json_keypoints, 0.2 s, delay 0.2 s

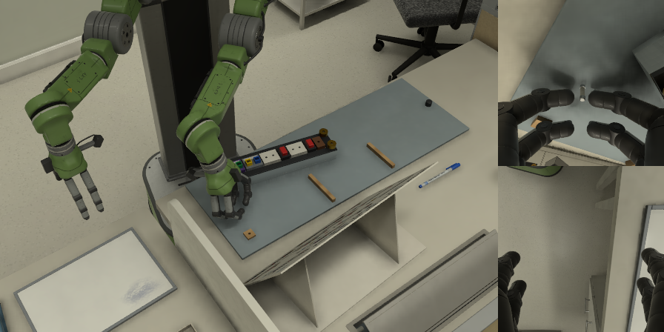R 407 -428 92, 0 0 -100, 97 25 0, 126, tips 18 -74 147, 18 74 147, -18 74 147, -18 -74 147. L 554 -80 22, 23 25 -94, -74 67 0, 13, tips 18 14 130, 18 -15 131, -18 -15 131, -18 14 130. Base. Camera 1370 -361 1129, -63 24 -74, 37 93 -2
{"right": {"points": [406.9, -428.6, 211.7, 336.6, -447.0, 91.5, 477.8, -409.8, 92.0], "thumb": [18.4, -73.8, 146.7], "index": [18.4, 73.7, 146.7], "middle": [-18.4, 73.7, 146.7], "ring": [-18.4, -73.7, 146.7]}, "left": {"points": [525.7, -110.9, 134.8, 541.5, -69.5, 22.1, 565.7, -91.4, 22.2], "thumb": [17.9, 14.1, 130.1], "index": [18.4, -14.5, 130.8], "middle": [-18.4, -14.5, 130.7], "ring": [-18.4, 14.3, 130.4]}, "base": [0.0, 0.0, 0.000]}

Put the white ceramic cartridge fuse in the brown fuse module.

{"right": {"points": [407.0, -428.6, 211.7, 336.6, -447.1, 91.5, 477.9, -409.9, 91.8], "index": [18.4, 73.6, 146.7], "middle": [-18.4, 73.6, 146.7], "ring": [-18.4, -73.6, 146.7]}, "left": {"points": [524.3, -110.3, 135.0, 543.2, -71.8, 22.3, 561.4, -88.3, 22.4], "thumb": [18.9, 9.1, 130.1], "index": [18.4, -9.5, 130.8], "middle": [-18.4, -9.5, 130.7], "ring": [-18.4, 9.3, 130.3]}}
